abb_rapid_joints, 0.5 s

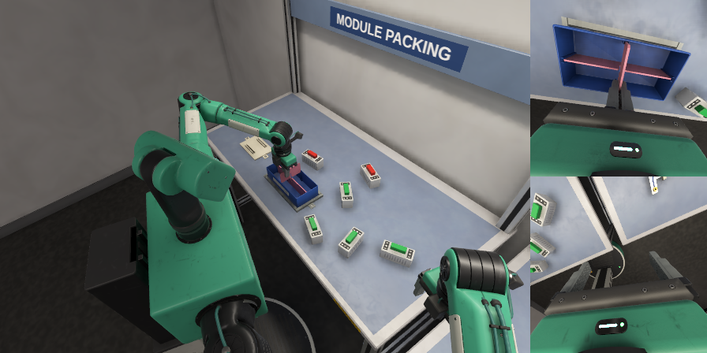R joints 98 61 -79 119 102 -104 59, 479 -293 1141, 0 0 -100, 0 -100 0, 110. L joints -46 93 34 131 83 -80 -122, 384 413 955, 0 0 -100, 25 -97 0, 2. Torso joints 664. Base. Camera 164 -424 1844, 11 69 -71, 94 -30 -15
T_ROB_R: MoveAbsJ [98.0,61.3,-78.7,118.7,102.4,-104.1,59.3], vmax, fine, tool0;
T_ROB_R: g_MoveTo 110.0;
T_ROB_L: MoveAbsJ [-45.7,92.8,33.7,131.2,83.3,-79.5,-122.1], vmax, fine, tool0;
T_ROB_L: g_MoveTo 2.3;
Set_torso [663.8];
Set_base [0.0,0.0,0.0];

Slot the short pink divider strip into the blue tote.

T_ROB_L: MoveAbsJ [-47.0,93.6,32.2,130.8,81.8,-77.0,-121.7], vmax, fine, tool0;
T_ROB_L: g_MoveTo 0.4;
